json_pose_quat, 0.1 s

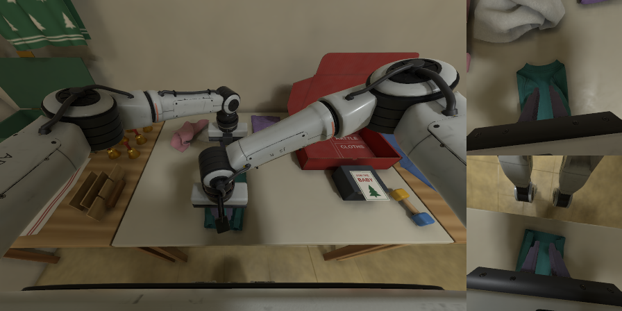R 317 32 58, 1 0 -100, 1 100 0, 26. L 547 16 56, -1 -1 -100, -1 -100 1, 26. Base. Head 0 50. Camera 147 0 550, 64 0 -77, 0 -100 0
{"right": {"position": [0.317, 0.032, 0.058], "rotation": [0.003, 0.003, 1.000, 0.002], "gripper": 0.026}, "left": {"position": [0.547, 0.016, 0.056], "rotation": [0.003, 1.000, -0.006, -0.003], "gripper": 0.026}, "base": [0.000, 0.000, 0.000], "head": [-0.001, 0.871]}

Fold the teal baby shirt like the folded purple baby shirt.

{"right": {"position": [0.318, 0.024, 0.064], "rotation": [0.002, 0.003, 1.000, 0.001]}, "left": {"position": [0.545, 0.022, 0.060]}, "head": [-0.002, 0.870]}
